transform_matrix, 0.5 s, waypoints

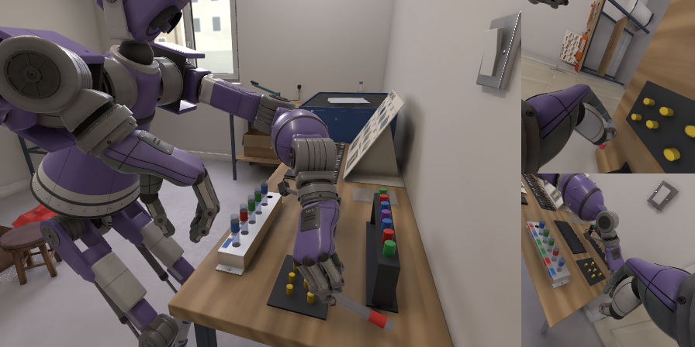R 376 -286 984, 0 0 -100, 87 50 0, 19, tips 15 30 125, 21 64 125, 4 64 125, -12 64 122. L 577 -204 851, 48 -9 -87, 19 98 1, 3, tips 15 -34 124, 16 -60 125, 6 -44 72, -10 -40 63. Base. Camera 588 -564 1190, -31 88 -37, 95 32 -2
right matrix: -0.499 0.867 0.005 0.376 0.867 0.499 0.002 -0.286 -0.001 0.005 -1.000 0.984; gripper: 0.019; thumb: 0.015 0.030 0.125; index: 0.021 0.064 0.125; middle: 0.004 0.064 0.125; ring: -0.012 0.064 0.122
left matrix: -0.856 0.194 0.479 0.577 0.172 0.981 -0.088 -0.204 -0.487 0.007 -0.873 0.851; gripper: 0.003; thumb: 0.015 -0.034 0.124; index: 0.016 -0.060 0.125; middle: 0.006 -0.044 0.072; ring: -0.010 -0.040 0.063
base: 0.000 0.000 0.000

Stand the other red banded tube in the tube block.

right matrix: -0.498 0.867 0.004 0.376 0.867 0.498 0.001 -0.286 -0.001 0.004 -1.000 0.984; thumb: 0.015 0.029 0.125
left matrix: -0.859 0.195 0.474 0.460 0.173 0.981 -0.089 -0.207 -0.482 0.005 -0.876 0.856; gripper: 0.000; thumb: 0.016 -0.046 0.120; index: 0.017 -0.048 0.121; middle: 0.006 -0.044 0.067; ring: -0.010 -0.041 0.058
